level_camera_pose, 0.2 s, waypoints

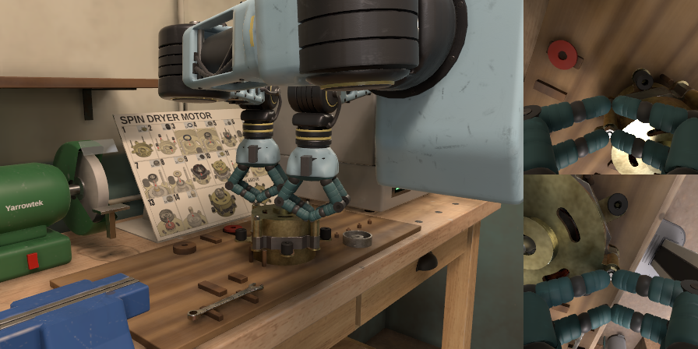R 85 226 771, 0 100 1, 94 0 -35, 0, tips 19 -8 109, 19 9 109, -19 6 108, -19 -6 108. L -7 225 905, 0 100 0, 97 0 -22, 1, tips 19 9 108, 19 -8 108, -19 -9 109, -19 8 108. Base. Camera 318, 0 18 98, 100 0 0
R521556443500600501594500465000t500500500i500500500m500500500r500500500 L498556476500600500597500478001t500500500i500500500m500500500r500500500 B500500500

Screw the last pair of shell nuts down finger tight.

R523557442500600500599500512007t500496500i500503500m500503500r500497500 L496557476500600500597500526008t500503501i500496501m500497500r500504501
